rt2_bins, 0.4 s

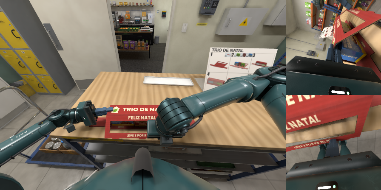R 291 -70 69, 22 0 -98, 1 -100 0, 0. L 397 149 103, 21 -98 -2, -9 0 -100, 2. Base. Head 0 41. Camera 113 0 447, 75 0 -66, 0 -100 0

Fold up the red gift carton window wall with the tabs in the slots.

0 141 129 112 128 109 128 255 128 128 128 128 128 128 255 128 128 128 128 128
